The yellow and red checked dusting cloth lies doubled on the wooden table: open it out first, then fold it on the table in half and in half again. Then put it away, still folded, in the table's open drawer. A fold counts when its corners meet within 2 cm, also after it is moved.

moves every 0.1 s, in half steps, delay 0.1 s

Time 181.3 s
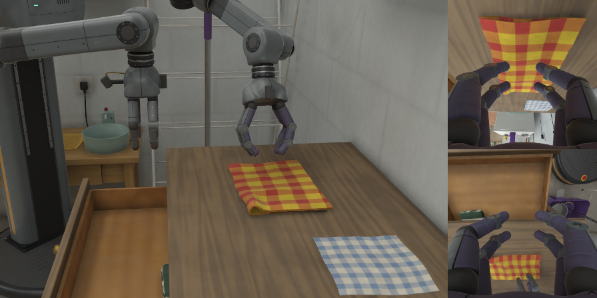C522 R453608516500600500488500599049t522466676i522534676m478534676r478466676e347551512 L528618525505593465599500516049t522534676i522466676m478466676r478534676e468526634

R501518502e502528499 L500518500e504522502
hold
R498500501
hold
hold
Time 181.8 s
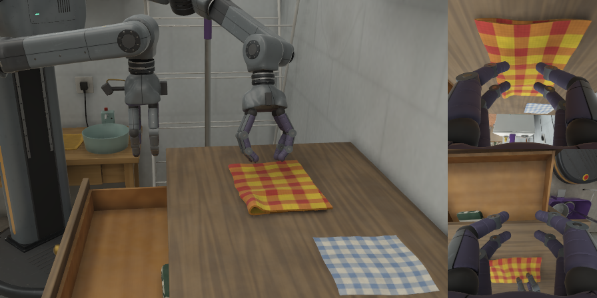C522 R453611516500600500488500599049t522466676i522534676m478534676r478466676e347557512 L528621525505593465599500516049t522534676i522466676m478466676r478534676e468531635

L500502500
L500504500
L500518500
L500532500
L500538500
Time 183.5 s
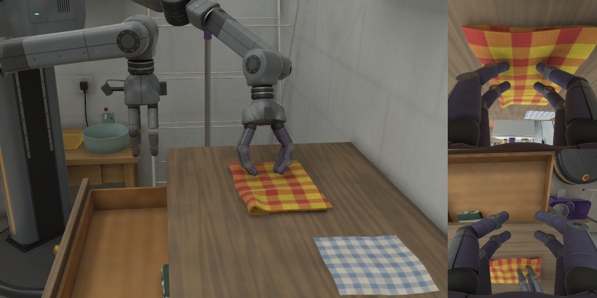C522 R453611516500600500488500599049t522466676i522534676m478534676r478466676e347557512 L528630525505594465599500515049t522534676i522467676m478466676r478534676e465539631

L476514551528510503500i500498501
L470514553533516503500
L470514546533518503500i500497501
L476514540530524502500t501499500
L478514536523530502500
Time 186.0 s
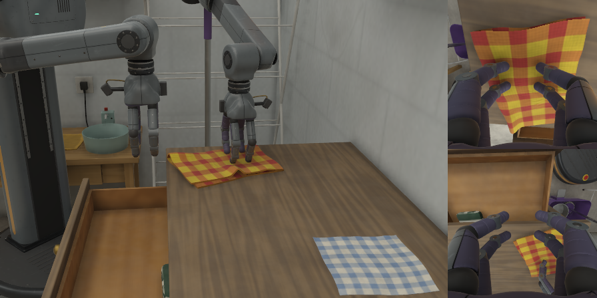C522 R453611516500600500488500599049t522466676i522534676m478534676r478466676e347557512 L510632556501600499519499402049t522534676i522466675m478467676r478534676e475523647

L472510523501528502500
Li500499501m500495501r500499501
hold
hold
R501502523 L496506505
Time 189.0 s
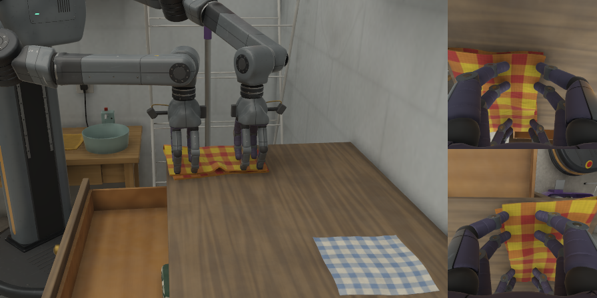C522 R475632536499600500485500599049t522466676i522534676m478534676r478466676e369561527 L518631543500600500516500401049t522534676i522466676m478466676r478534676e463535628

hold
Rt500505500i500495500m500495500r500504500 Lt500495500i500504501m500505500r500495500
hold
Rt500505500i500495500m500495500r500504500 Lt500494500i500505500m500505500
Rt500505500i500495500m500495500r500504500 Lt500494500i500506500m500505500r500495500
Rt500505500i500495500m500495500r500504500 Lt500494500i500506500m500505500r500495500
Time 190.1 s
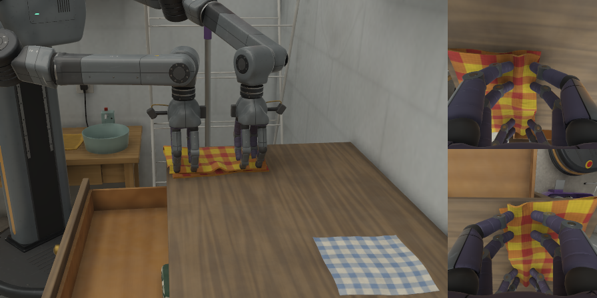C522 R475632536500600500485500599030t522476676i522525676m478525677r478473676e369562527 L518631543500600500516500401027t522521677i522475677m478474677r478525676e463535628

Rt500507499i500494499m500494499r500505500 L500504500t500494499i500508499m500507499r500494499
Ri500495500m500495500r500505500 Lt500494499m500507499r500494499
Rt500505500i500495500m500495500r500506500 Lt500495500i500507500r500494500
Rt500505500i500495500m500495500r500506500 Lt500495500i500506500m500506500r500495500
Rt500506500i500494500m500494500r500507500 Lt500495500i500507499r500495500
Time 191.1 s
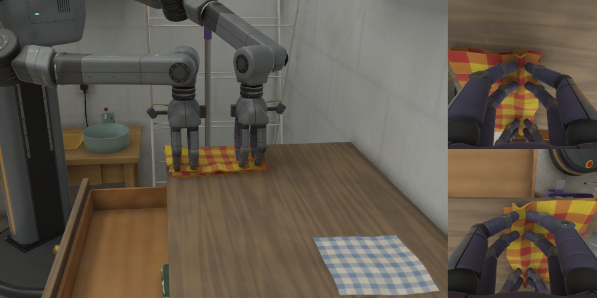C522 R475631536500600500485500599012t522485677i522516677m478512676r478485677e370561527 L518631543500600500516500401010t522513676i522483677m478484677r478514677e463535628

Rm500493499r500507499 Lt500487494i500519492m500520491r500480491
Rm500493499r500507499 Lt500475487i500536481m500537480r500464479
Rm500493500r500508499 Lt500467480i500546469m500548468r500453467
Rm500495500r500507499 Li500544470m500545470
Rr500508499 Li500544471r500456469
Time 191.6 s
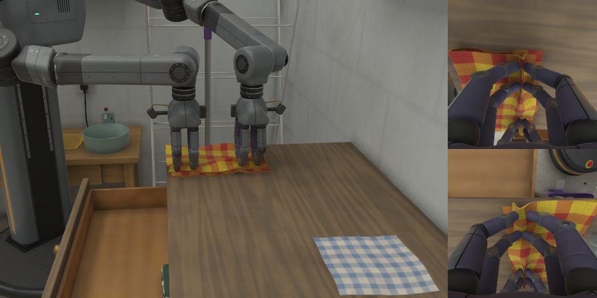C522 R475632536500600500485500599012t522485676i522516676m478505677r478490677e369562527 L518631543500600500516500401002t522509674i522488675m478488674r478509675e463535628

R500504500t500512495i500483493m500482490r500519490
Rt500524488i500465481m500465477r500536477
Rt500533480i500453469m500452462r500550462
Rt500530482i500457471
hold
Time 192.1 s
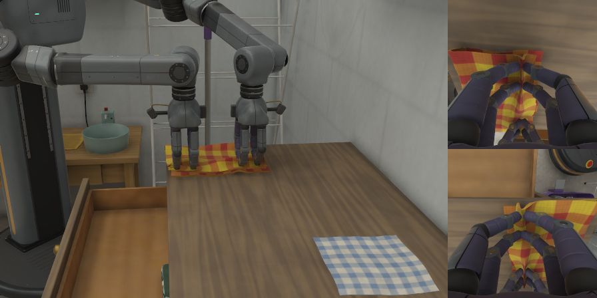C522 R475632536500600500485500599000t522490674i522510674m478504676r478492677e369561527 L518632543500600500516500401002t522509674i522488675m478489674r478509675e463535628

Rm500453464r500549464
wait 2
R500500500 L500500500
R500488500e497490502 L500488500e502482503
R500470500e498474501 L501470502e503466505
R500458500e498462501 L501456502e503458505
R498456501e500460500 L498456501e502458503
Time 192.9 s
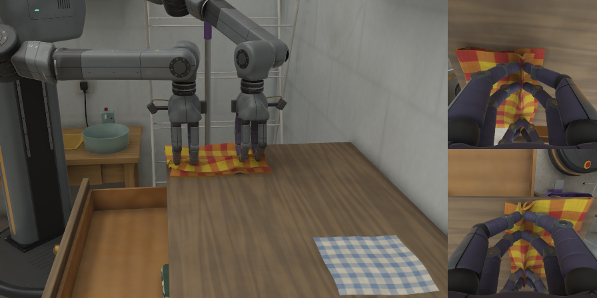C522 R475627536499600500485500599000t522491674i522510674m478504676r478492677e369559527 L518627543500600500516500401002t522509674i522488675m478489674r478509675e464531629

R498464501e498464501 L500464500e500464500
R500480500e499472503 L500480500e495476496
L499496498500500500500
L499502498
hold
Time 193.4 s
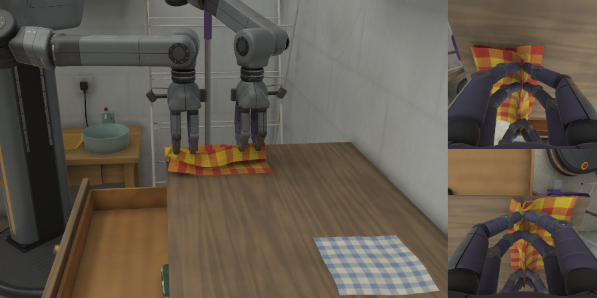C522 R475621536499600500485500599000t522491674i522510674m478504676r478492677e369551527 L518621543500600500516500401002t522509674i522488675m478489674r478509675e464523629

hold
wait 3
Rt500528483i500459472m500454464r500548464
Rt500517490i500472483m500469478r500534477
Rt500494499i500500497m500502495r500502494
Rt500477502i500521502m500527500r500477499
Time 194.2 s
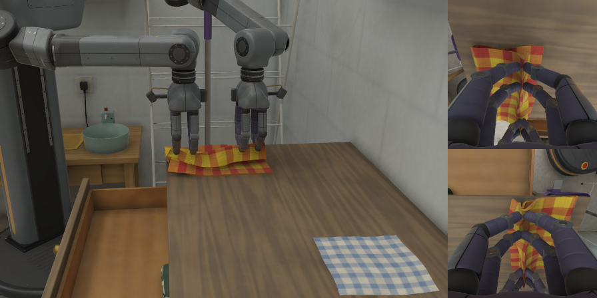C522 R475621536499600500485500599000t522491674i522510674m478504676r478492677e369551527 L518621543500600500516500401002t522509674i522488675m478489674r478509675e464524629

Rt500475502i500526502m500529501r500474500
Rt500480502i500524503r500477502
Rt500493501i500510501
Rt500500501
hold
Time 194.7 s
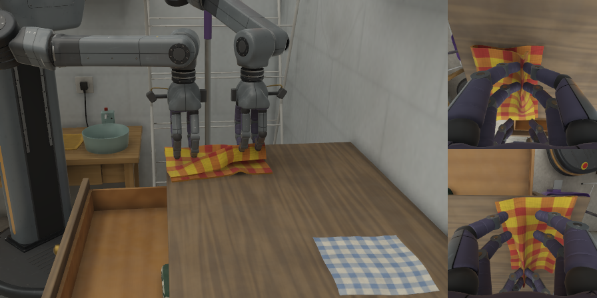C522 R475621536499600500485500599051t522464676i522535676m478533676r478467676e369551527 L518621543500600500516500401002t522509674i522488675m478489674r478509675e464524629

Rt500501500
hold
hold
R507516500500498500500
R514532503501498497500
R512538504
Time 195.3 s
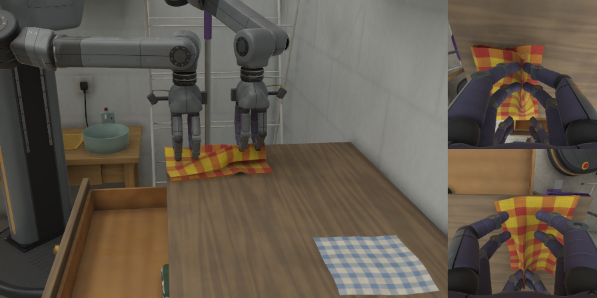C522 R476623536500600500484500599050t522466676i522535676m478534676r478466676e370551528 L518621543500600500516500401002t522509674i522488675m478489674r478509675e464524629

R506536501
R502528499
R500518500
R500510500
hold
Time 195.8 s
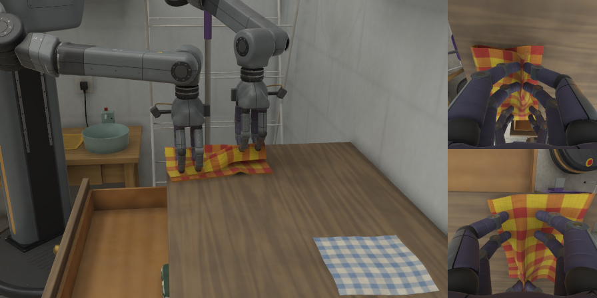C522 R477631536500600500484500599050t522466676i522535676m478534676r478466676e372553530 L518621543500600500516500401002t522509674i522488675m478489674r478509675e464524629

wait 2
Rt500505500i500495500m500495500r500504500
hold
Rt500505500i500495500m500495500r500504500
Rt500505500i500495500m500495500r500504500
Rt500505500i500495500m500495500r500504500
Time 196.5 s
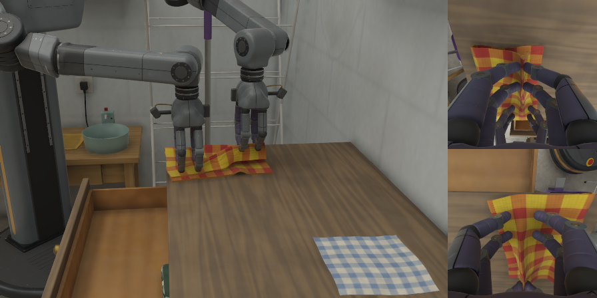C522 R477631536501600500484500599041t522471676i522530676m478529676r478469676e371553531 L518621543500600500516500401002t522509674i522488675m478489674r478509675e464524629

Rt500505500i500495500m500495500r500504500
Rt500505500i500495500m500495500r500504500
Rt500505500i500495500m500495500r500504500
Rt500505500i500495500m500495500r500504500
Rt500505500i500494500m500495500r500504501
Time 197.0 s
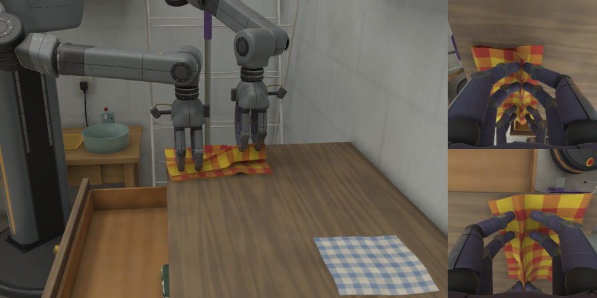C522 R477631536501600500484500599027t522478676i522524676m478522676r478475676e371553531 L518621543500600500516500401002t522509674i522488675m478489674r478509675e464524629

Rt500505500i500494500m500495500r500504501
Rt500505500i500494500m500495500r500505500
Rt500505500i500494500m500495500r500506500
Rt500505500i500494500m500495500r500506500
Rt500506500i500494500m500495500r500506500
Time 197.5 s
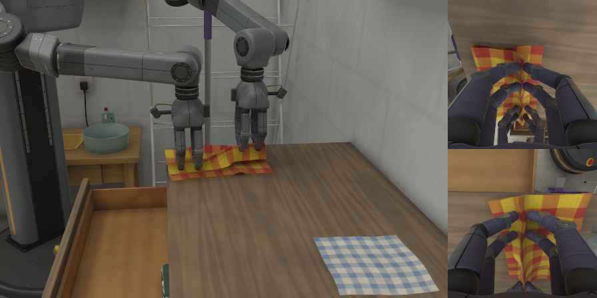C522 R477631536501600500484500599012t522486676i522517676m478515676r478481676e371553530 L518621543500600500516500401002t522509674i522488675m478489674r478509675e464524629

Rt500506500i500493500m500494500r500506500
Rt500506499i500493499m500494499r500506499
Rt500507499i500491498m500494499r500506499
Rt500503499i500496498m500493499r500507499
hold
Rt500510496i500486494m500489495r500511495
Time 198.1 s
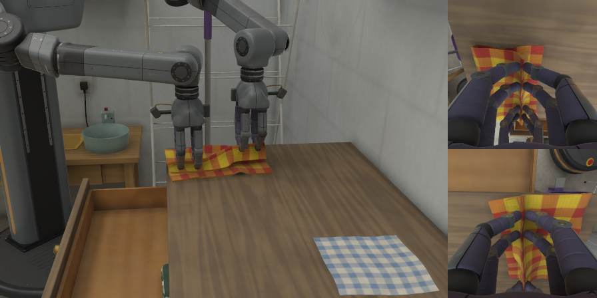C522 R477631536501600500484500599005t522490677i522514678m478510678r478487678e371553530 L518621543500600500516500401002t522509674i522488675m478489674r478509675e464524629

Rt500523489i500468484m500471484r500529484
Rt500534479i500453469m500456469r500545470
Rt500536477i500448464m500452465r500549466
Rr500548466
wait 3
R500478500
R500458500
R500452500
R498458501
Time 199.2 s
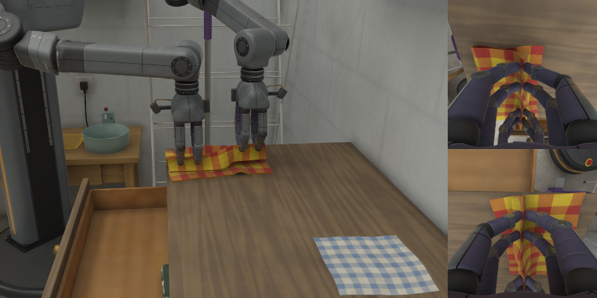C522 R477627536501600500484500599001t522492676i522513677m478509676r478488676e371552529 L518621543500600500516500401002t522509674i522488675m478489674r478509675e464524629

R500474500
R500490500
hold
hold
hold
hold
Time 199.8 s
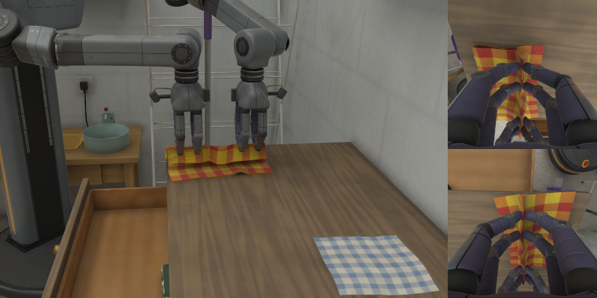C522 R477621536501600500484500599001t522493676i522513677m478509676r478488676e371550528 L518621543500600500516500401002t522509674i522488675m478489674r478509675e464524629

R498472511498500501500 L499472510497502499500
R494442523496502500500 L497442521494502499500
R491422534493504500500 L496418531493502500500
R488416541493504500500 L493412538493504500500
R489410543493504500500 L494408539493504500500
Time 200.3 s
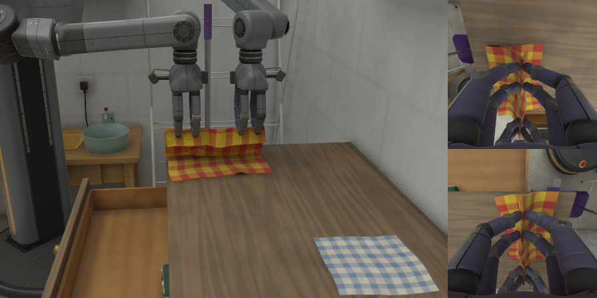C522 R476608542501600496486504599001t522492677i522513677m478509676r478488676e371548526 L517608548501600496514496401002t522509674i522488675m478489674r478509675e472512639

R490412544493504500500 L494410542494504502500
R491412549493502500500e517480504 L494412547494502502500
R490414554493500500500e523468502 L493412552493502500500
R491416560493500500500e526440493 L492414558493502500500
R491418563493500500500e530418490 L492416562494500502500
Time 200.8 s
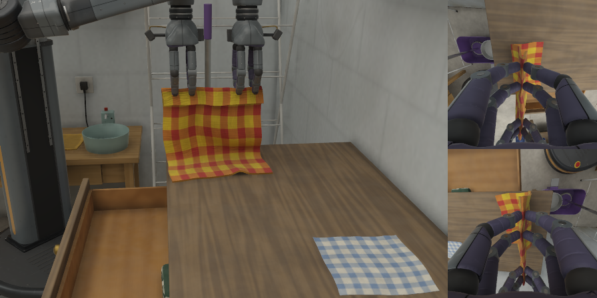C522 R473584555502599489488511599001t522492677i522513677m478509676r478488676e374541525 L516584560502599488511488401002t522509674i522488675m478489674r478509675e479495662

R491420563493500500500e530408495 L494420564494500502500
R492424565493500500500e534404504 L493424566494500502500
R492426569494500502500e531404511 L493426571494500502500
R492426572493500500500e532400520 L493426574493500500500
R492428572493500500500t500536477e531398530 L494426575493500500500
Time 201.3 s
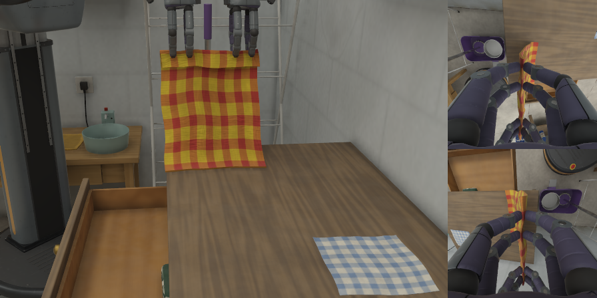C522 R471564571503598482488518598001t522492677i522513677m478509676r478488676e382516525 L514564576502598482511482402001t522509675i522488675m478489674r478509675e478486688

R493436566491500501500e526398536 L494434568491500501500i500543471
R497462528490500499500e512420526 L498462530490500499500
R502494484489500498500e496458505 L503496486490500499500
R507528441490500499500e486496485 L506528444491500501500
R510548415493500500500 L510546415493500500500
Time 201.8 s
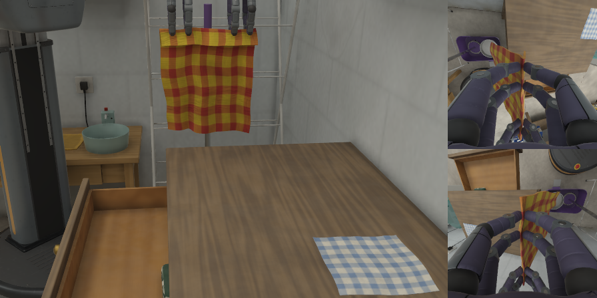C522 R470552581504596471489529595001t522492677i522513677m478509676r478488676e387493531 L513552586504596471511471405001t522509675i522488674m478489674r478510675e475486705

R510560412494500499500 L510560412494500499500
R509564422494500499500 L509564422492500498500
R509568432494500499500 L508568431492500498500
R508570435492500498500 L508570435492500498500
R506572432492500498500 L509574432492500498500
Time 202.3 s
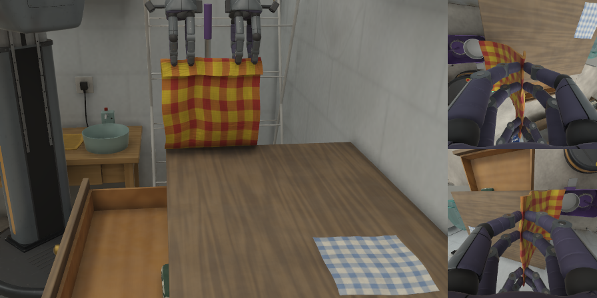C522 R473570559504594466489534593001t522492677i522512677m478508676r478488676e382499524 L515570564503594466511466407001t522509675i522488674m478489674r478510675e479491687

R506574432494500499500 L508576431492500498500e506534439
R508574431492500498500 L507574429492500498500m500544471e501532440
R509570430491500497500 L509572430489500498500
R509566430489498498500 L509570430488498496500
R508564428487498499500 L510568427486498497500
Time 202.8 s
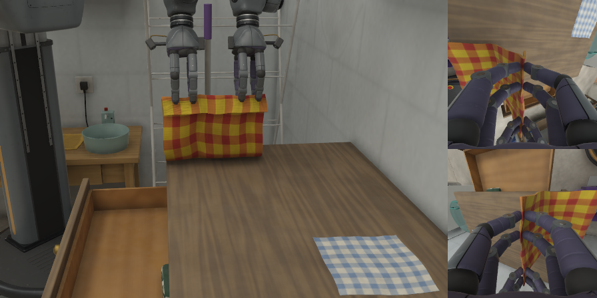C522 R475590539505591459490541590001t522492677i522512677m478508676r478488676e379507521 L517590544504591459511459409001t522509675i522488674m478489674r478510675e481501669

R507564426484500498500 L508564424483500496500
R508564424483500496500 L509564422481500496500
R509564425482500495500 L511566424481500496500
R508564428481500496500 L510568427481498496500
R509566432479500497500 L509566430479498497500
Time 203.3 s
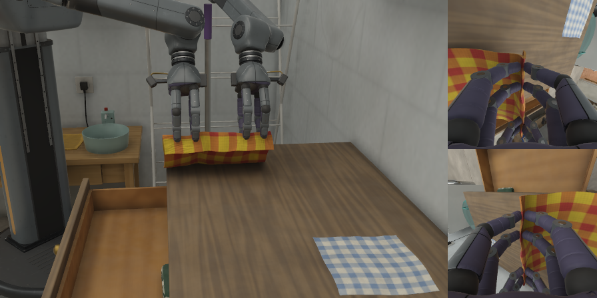C522 R478608517506584446490554583001t522492677i522512677m478508676r478488677e379514521 L520608523505584446510446416001t522509675i522489674m478489674r478510675e477518653

R509562437481500496500m500454467 L508562435478500495500
R507554448483498496500 L507556445481498496500
R503546457484498498500 L506548453483498496500
R504534469487500499500 L506536465488498496500
R502524477492500498500 L504528476491498497500
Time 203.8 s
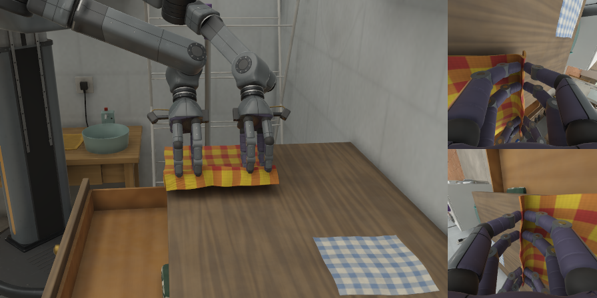C522 R480623501508574434491567574001t522492677i522512677m478508675r478488677e383522526 L521623507507574434509433426001t522509675i522489674m478489674r478510675e464539637

R502510489493500497500 L504514488
R501502497
hold
R498500501 L501500502499500498500
hold
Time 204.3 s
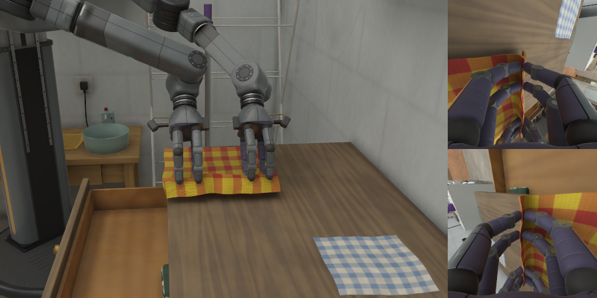C522 R480625499508572431492569571001t522492677i522512677m478508675r478487677e384524528 L522625504508572431509431428001t522509675i522489674m478489674r478510675e458544632

R500500500
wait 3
R500502500t500532479i500454469m500459471r500544470 L498502501t500473484i500538476m500539476r500459473
R500504500t500508492i500480488m500484489r500519488 L498504501t500495494i500514491m500515491r500484489
R500504500t500476499i500517499m500521500r500483499 L500504500t500524501i500481501m500480501r500520500
R498504501t500466500i500534500m500537501r500467500 L500504500t500534501i500465502m500465502r500535500
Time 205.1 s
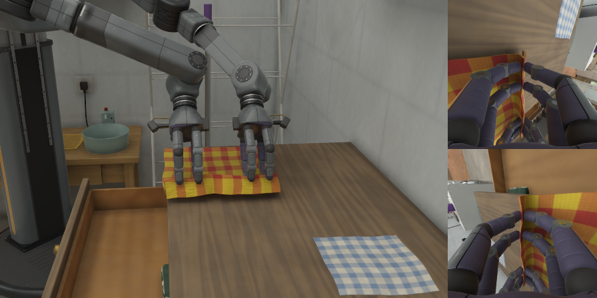C522 R480626499508572431492569571002t522490676i522511676m478508675r478487676e384525528 L522626504508572431508431428002t522510674i522489674m478489674r478510675e459544632

R498504501t500462501i500541501m500542502r500463501 L500504500t500538502i500459503m500460503r500540501
R500504500t500480499i500525500m500526500r500476500 L500504500t500519501i500477502m500476502r500524501
R500504500t500494500i500509500m500509500r500492500 L500504500t500505500i500492500m500492500r500508500
R499510503t500501500i500505500m500505500 Li500495500m500495500
Ri500505501r500501500 L500510500t500498500i500494500
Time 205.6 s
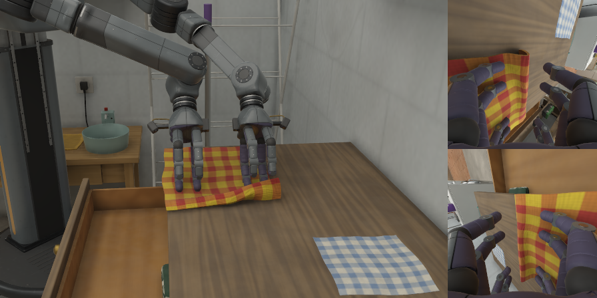C522 R480626499509572431492570571072t522452676i522543675m478544675r478453676e384525528 L522626504508572431508430429072t522548676i522457676m478457676r478547676e457545631

R500510500t500501500i500507501m500506501 L500510500m500493500
Ri500508501m500507501 Li500492501m500493501
Ri500509501m500508501 Lm500492501
Li500491501m500491501
Ri500510501m500509501 Li500491501m500491501
Ri500511501m500510501 Li500490501m500490501
R499510503i500512501 L499510503
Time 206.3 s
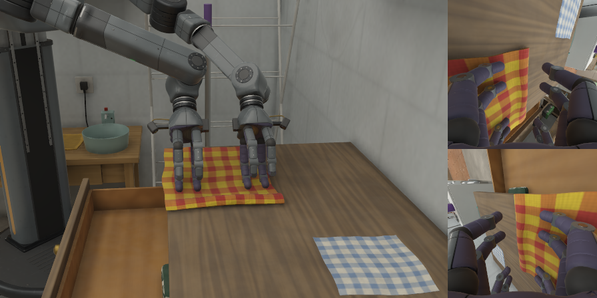C522 R480626499509572431492570571069t522454676i522542675m478543675r478454676e384525528 L522626504508572431508431429070t522546676i522457675m478457675r478547676e457545630

R498510508m500511501 L501512509i500489501m500490501
R498510516i500513501 L499512517m500489501
R497510521m500511501 L500512522i500489501
R498512523i500513501m500512501 L498512523i500489501m500489501
R498512523i500514501 L498514523
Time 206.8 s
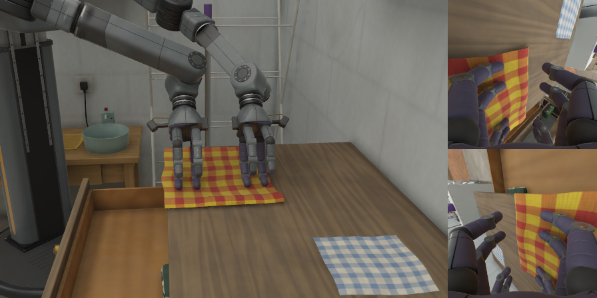C522 R479626502509572431492570571071t522454676i522544676m478544676r478454676e384525528 L522626507509572431508430429071t522546676i522455676m478455676r478547676e461544635

R498512523m500512501 L498514523i500489500m500489500
R498510523i500514501 L498512523
R498508523i500514501 L498510523i500489500m500489500
R498508523m500512500 L498508523
R499508520i500513500 L500508522
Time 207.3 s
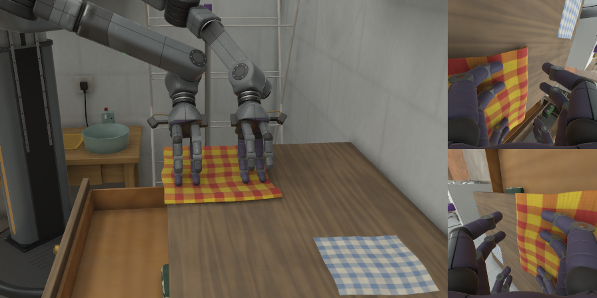C522 R479626507509572431492570571073t522454676i522546677m478546677r478454676e385525529 L521625512509572431508430429074t522546676i522453676m478453676r478547676e467542644

R500508514i500513500 L500510514
hold
Rm500508500 Lm500493500
R499510503i500511500 Li500493500
R499508503503500501500t500504500i500502500m500501500r500504500 Lm500494500
R498494501516500502500t500512500i500490500m500489500r500512500 Li500494500
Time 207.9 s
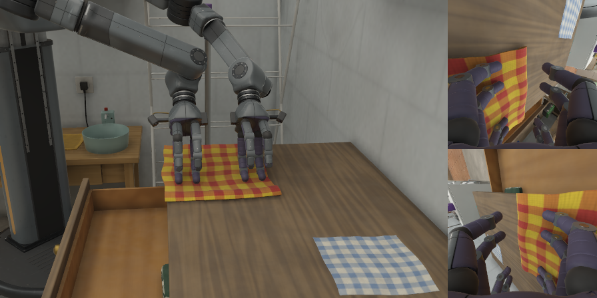C522 R479625509509572431492570571075t522454676i522548676m478548676r478454676e385524529 L521625514508572431508430429075t522546676i522452676m478452676r478547676e469541647

R499478498529500505500i500488500m500488500 Li500494501m500494501
R502470492534500504500t500505500i500488500m500488500r500505500 Li500494501m500495501
R505478492535500503500t500503500i500494500m500494500r500503500 Li500495501
R507492493538500504500t500503499i500497499m500497499r500504499
R513500494538500504500t500509498i500491497m500491497r500512497 L499510503m500496500
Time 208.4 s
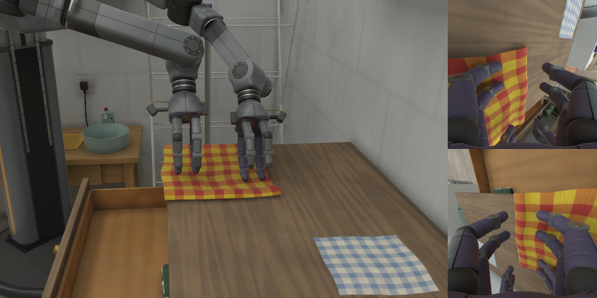C522 R479621509506587450490550586052t522464676i522536677m478536676r478464676e379522523 L521625514508572431508431428075t522546676i522452676m478452676r478547676e469541647

R515506493538500504500t500501500i500499500m500499500r500501500 Li500496500
R517510494538500504500t500498501
R520512494535500503500 Lm500496500
R520518494534498504500
R518532495528498503500 Li500496500
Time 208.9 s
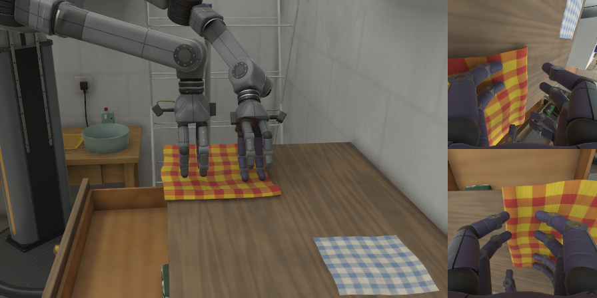C522 R483623508502599484489516598048t522467676i522534676m478534676r478467676e380528525 L521625514508572431508431428074t522546676i522453676m478453676r478547676e469541647

R514544496519500500500 Lm500496500
R506544498509500499500
R502534499 Li500496501m500496501
R502518499
Li500497501m500497501
